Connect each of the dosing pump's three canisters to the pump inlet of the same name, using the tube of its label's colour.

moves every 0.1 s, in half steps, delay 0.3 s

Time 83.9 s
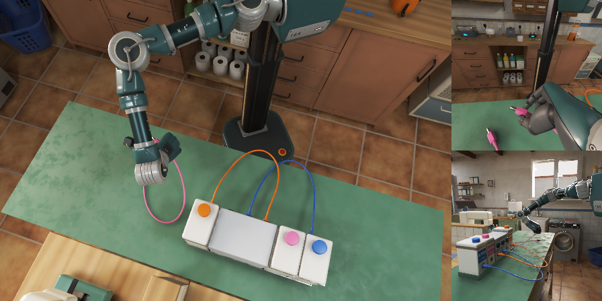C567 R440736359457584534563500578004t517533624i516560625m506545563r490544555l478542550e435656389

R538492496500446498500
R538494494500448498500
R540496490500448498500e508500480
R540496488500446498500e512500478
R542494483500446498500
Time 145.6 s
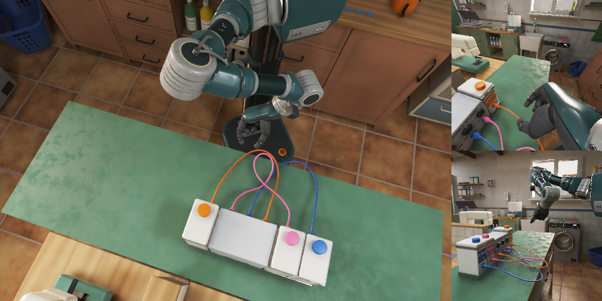C567 R514699343484584449405500531016t516525624i516569625m506543574r490540566l479539559e478624351

done
